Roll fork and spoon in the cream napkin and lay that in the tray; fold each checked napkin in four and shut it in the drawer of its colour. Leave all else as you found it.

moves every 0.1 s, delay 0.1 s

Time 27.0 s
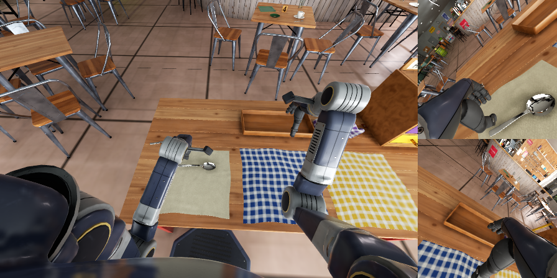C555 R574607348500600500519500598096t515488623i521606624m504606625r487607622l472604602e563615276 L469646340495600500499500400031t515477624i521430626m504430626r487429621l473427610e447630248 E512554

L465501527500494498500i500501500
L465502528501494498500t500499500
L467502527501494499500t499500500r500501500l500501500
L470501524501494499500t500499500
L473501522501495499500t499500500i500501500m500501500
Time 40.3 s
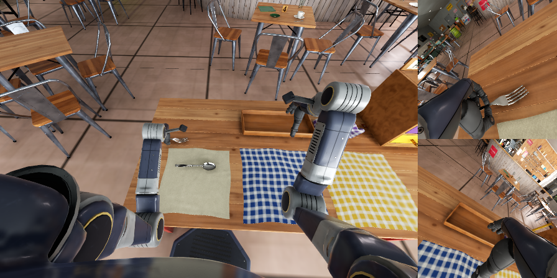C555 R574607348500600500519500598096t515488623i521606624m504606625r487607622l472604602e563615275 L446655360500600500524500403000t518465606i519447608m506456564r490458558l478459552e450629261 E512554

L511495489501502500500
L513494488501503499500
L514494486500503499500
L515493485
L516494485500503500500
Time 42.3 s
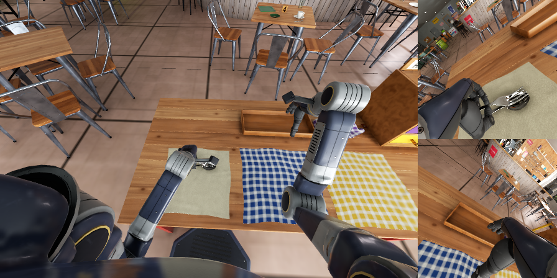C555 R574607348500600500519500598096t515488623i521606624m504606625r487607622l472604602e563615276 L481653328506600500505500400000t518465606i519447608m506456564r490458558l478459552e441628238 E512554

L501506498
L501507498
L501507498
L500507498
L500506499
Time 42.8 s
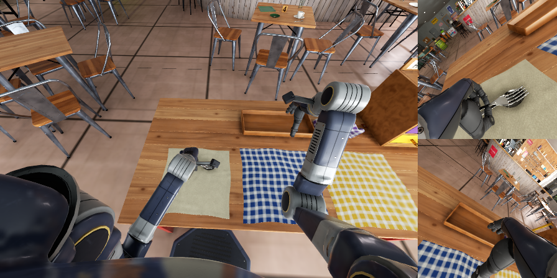C555 R574607348500600500519500598096t515488623i521606624m504606625r487607622l472604602e563615276 L482657328505600500504500400000t518465606i519447608m506456564r490458558l478459552e440628237 E512554

L500504499
hold
L500500499
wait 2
Lt500498499i500502499
Lt499500500i500501500
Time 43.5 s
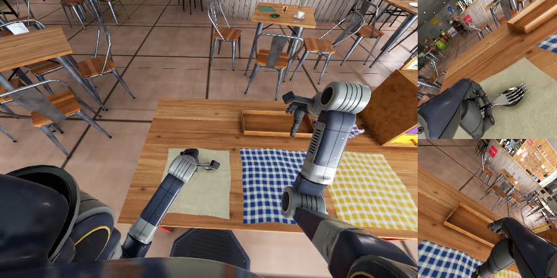C555 R574607348500600500519500598096t515488623i521606624m504606625r487607622l472604602e563615276 L482658328505600500504500400000t518465606i519447608m506456564r490458558l478459552e440628236 E512554

Lt500502500i500498500
Lt500503501i500497500
Lt501503500
Lt500501500i499496500m500500502r500500501l500501501
Lt500505500i499492500m500501505r500502503l501502503
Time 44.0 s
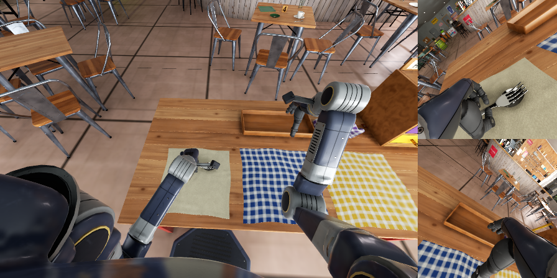C555 R574607348500600500519500598096t515488623i521606624m504606625r487607622l472604602e563615276 L482658328505600500504500400003t518468606i519444608m506456564r490458558l478459552e440628236 E512554

Lt500503500m500501507r500503504l500501502
Lm500500506r500501505l501502503
Lm500500505l500501505
Lt499505500i499494499r500499503
Lr500500502
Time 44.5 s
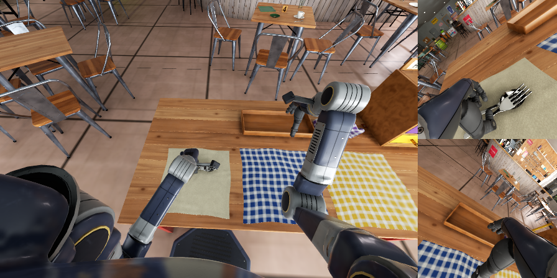C555 R574607348500600500519500598096t515488623i521606624m504606625r487607622l472604602e563615276 L482658328505600500504500400010t518471606i518436608m506457573r490460564l479461557e440628236 E512554

Lr500500502
hold
hold
hold
L499496499
L499491500
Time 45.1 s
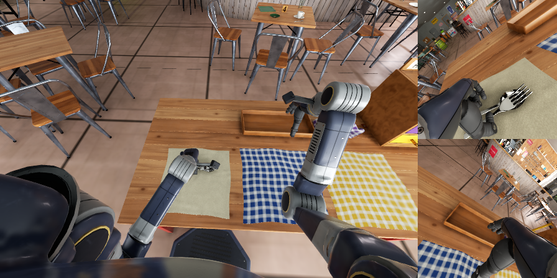C555 R574607348500600500519500598096t515488623i521606624m504606625r487607622l472604602e563615276 L482657328505600500504500400017t517476606i517430607m506457574r490460566l478461559e440628236 E512554

L499487500
L498485500
L498485500
L496486500t499504500i499496500
L491487501500501500500
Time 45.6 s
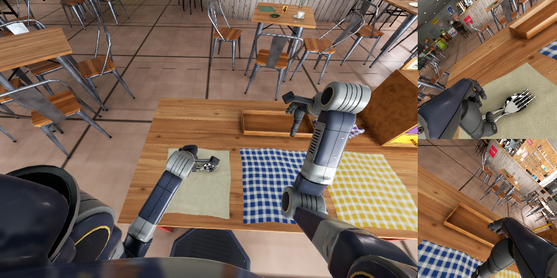C555 R574607348500600500519500598096t515488623i521606624m504606625r487607622l472604602e563615276 L481650328505600500504500400019t517477606i517430607m506457574r490460566l478461559e441628239 E512554

L485488504500502501500t500504500i500496500
L476488507500505501500t499505501i499495500
L468488510500507501500t500504501
L463489511500508502500t499506505i499493505
L461489512500508502500t499503502i499496503
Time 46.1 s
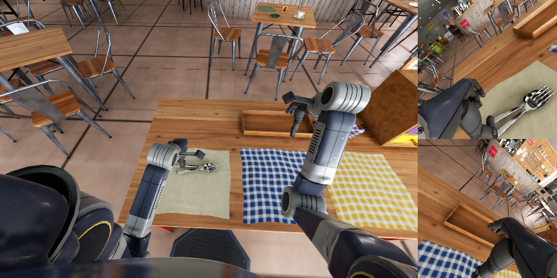C555 R574607348500600500519500598096t515488623i521606624m504606625r487607622l472604602e563615276 L467644332503600500494500400030t516484608i516422609m506457574r490460566l478461559e445629240 E512554

L461490512501508502500t499507509i499494509
L462491511501508502500t500505506i500496506
L469493509500507502500t500507510i500495511
L477494507500505501500t500506508
L488497503i500496506
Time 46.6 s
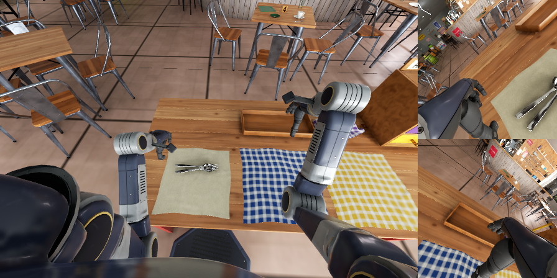C555 R574607348500600500519500598096t515488623i521606624m504606625r487607622l472604602e564615275 L449639338501600500481500402044t515494620i515413622m506457574r490460566l478461559e449630249 E512554

L496499500t500502503i500498502
hold
hold
hold
Lt500502500i501497500m500500504r500500501
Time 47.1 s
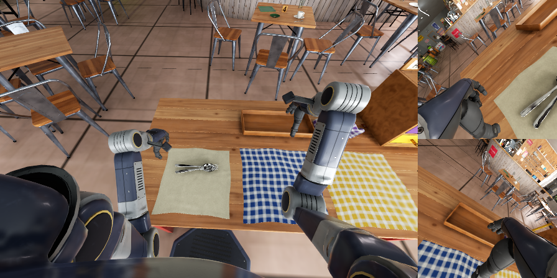C555 R574607348500600500519500598096t515488623i521606624m504606625r487607622l472604602e563615276 L448639338500600500481500402047t515496623i515411624m506457574r490460566l478461559e449630249 E512554

Lt500507501i502492501m499497521r499501514l501501504
Lt500512501i504488501m498477542r498489539l501499526
Lt500513500i505490501m498445545r495455553l497476546
Lt500509499i504494500m499447529r498433539l492441540
Lt500505499i502496499m500461509r499450517l492438517
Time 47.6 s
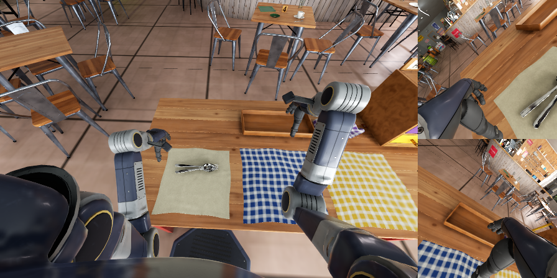C555 R574607348500600500519500598096t515488623i521606624m504606625r487607622l472604602e563615276 L448639338500600500481500402091t515510624i520397625m504411625r486422622l476439607e449630249 E512554

Lm500482500r501473500l497462498
Lr501491499l500484494
Lr500494499l500493497 B499501501
B493506508
B482516521
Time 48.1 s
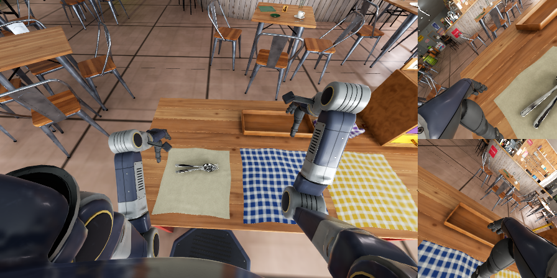C555 R574607348500600500519500598096t515488623i521606624m504606625r487607622l472604602e562615275 L447639338500600500481500402096t515512623i521397625m504394625r487393622l472396602e448630249 E512554

B470525533
B463530539
B464529539
B471524532
B483515519
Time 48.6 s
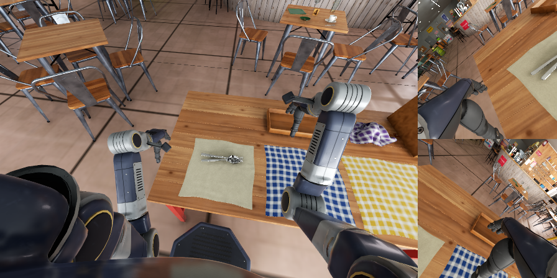C555 R575606349501600500519500598096t515488623i521606624m504606625r487607622l472604602e566615277 L449639339501600500481501402096t515512623i521397625m504394625r487393622l472397603e452630251 E512554

hold
hold
hold
hold
hold
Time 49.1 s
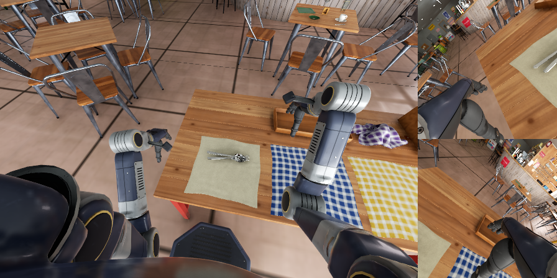C555 R574607348500600500519501598096t515488623i521606624m504606625r487607622l472604602e563615275 L447639338500600500481500402096t515512623i521397625m504394625r487393622l472397603e448630249 E512554

hold
hold
hold
hold
hold
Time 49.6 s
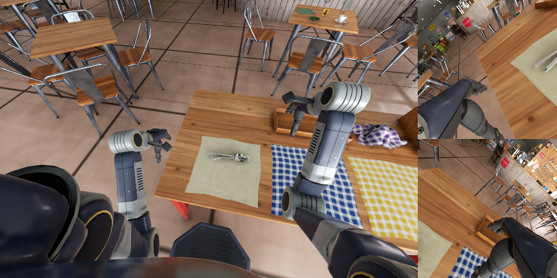C555 R574607348500600500519500598096t515488623i521606624m504606625r487607622l472604602e563615275 L448639338500600500481500402096t515512623i521397625m504394625r487393622l472397603e449630249 E512554

hold
hold
hold
hold
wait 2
R497505499t500501500i500499500r500497500l500498501 L505501502t500497501i501500500m500503500r500503500l500501500
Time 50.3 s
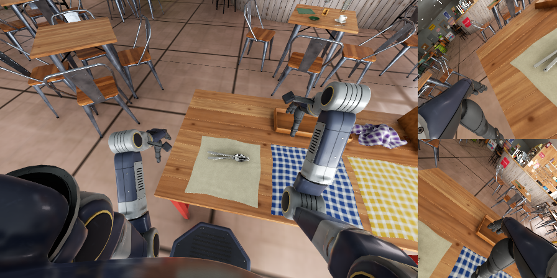C555 R574607348500600500519500598096t515488623i521606624m504606625r487607622l472604602e563615275 L448639338500600500481500402096t515512623i521397625m504394625r487393622l472397603e449630249 E512554

R494510500t500508502i500496501m500498500r500494500l500496502 L511502506t500494502i500503501m500504500r500504500l500503502
R492515500t500503501i500498501m500497500r500497500l500498501 L516503508i500503500m500505500r500505500
R491517500501500500500t500507501i500493501m500495500r500495500l500499501 L519504509501500500500t500493501i500502500m500505500r500505500l500503501
R490519500t500504500m500495500r500495500 L521504510t500496500m500505500r500505500l500502501
R489520500t500504500m500495500l500496502 L522504512t500497500i500502499m500505500r500505500
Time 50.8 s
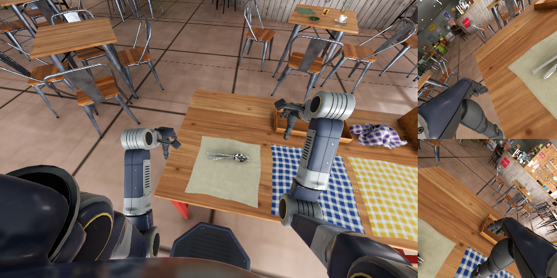C555 R570615349500600501519500598088t515496625i521598626m504601625r488599622l472601604e561619270 L456641343500600501481501402086t515504625i521404627m504401625r487401622l472402605e449630252 E512554

R488522501t500503500i500497500m500495500r500495500l500494503 L524505513t500497499i500502498m500505500r500505500l500502501
R488523502501500500500t500504500i500496500m500495500r500495500 L525505513501500500500t500496500i500491498m500505500r500505500l500502501
R488524501t500504500m500495500r500495500l501494503 L526505513t500496500m500505500r500505500l500502501
R488524501501500499500t500504500i500497500m500495500r500495500l501497501 L526505513t500495500m500505500r500505500l500505502
R487524501t500504500i500497500m500495500r500495500l500497501 L526504513501500499500m500505500r500505500l500503501
